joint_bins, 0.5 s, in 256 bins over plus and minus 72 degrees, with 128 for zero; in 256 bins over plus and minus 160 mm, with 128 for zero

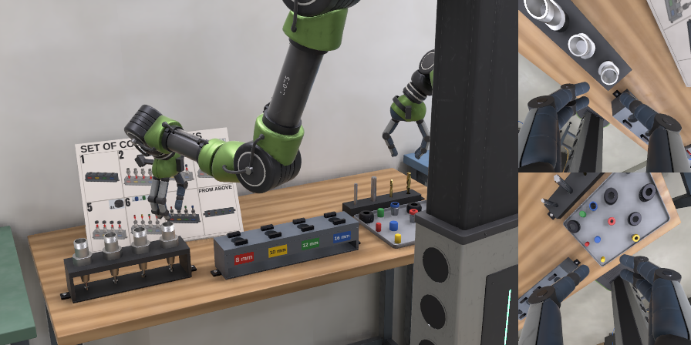R joints 24 -4 115 38 -96 117, 443 -311 1053, 0 0 -100, -66 -75 0, 43, tips 0 -31 146, 12 29 147, -12 29 147. L joints 19 15 84 39 -89 105, 563 316 1002, 0 1 -100, 52 -86 -1, 43, tips 0 31 145, 12 -29 147, -12 -29 147. Torso joints 821. Base. Camera -957 954 1690, 81 -47 -35, -51 -86 -3

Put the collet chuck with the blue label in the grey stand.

129 128 128 128 128 127 87 128 128 128 128 128 128 128 128 128 128 127 129 128 128 128 86 128 128 128 128 128 128 128 128 128 128 128 129 128
